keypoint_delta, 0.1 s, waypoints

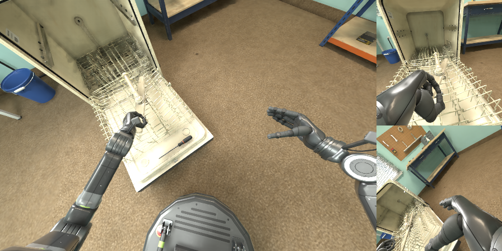R 248 426 192, -93 24 28, 32 15 94, 96, tips 15 -12 123, 21 106 124, 4 106 125, -13 107 122, -28 104 102. L -284 545 295, 32 83 46, 66 15 -74, 0, tips 18 -39 106, 19 -52 108, 7 -44 65, -10 -42 57, -22 -41 52. Camera 801, -10 91 41, 99 11 0

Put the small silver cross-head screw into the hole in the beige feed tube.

R500500500501501499501502499t500500500i500500500m500500500r500500500l500500500 L436503537548452526547456525t501497499i501504498m500500500r500501501l501501501
